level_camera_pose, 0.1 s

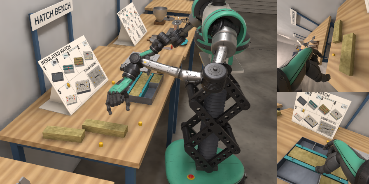R 24 725 1554, -9 93 -36, -96 1 28, 44, tips 15 6 125, 15 87 125, 6 44 74, -10 40 66, -22 39 59. L -73 692 1104, 12 93 -35, 86 7 50, 45, tips 15 -6 125, 15 -88 126, 6 -44 74, -10 -40 66, -21 -39 60. Base. Camera 831, 1 48 88, 100 -1 0
R506681638491593464404501528044t500500500i500500500m500500500r500500500l500500500 L482673526512593465586507550045t500500500i500500500m500500500r500500500l500500500 B500500500

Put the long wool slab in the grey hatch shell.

R506679640491593466404501529045 L481673526511594467585508553047t500502500i500497500r500500499
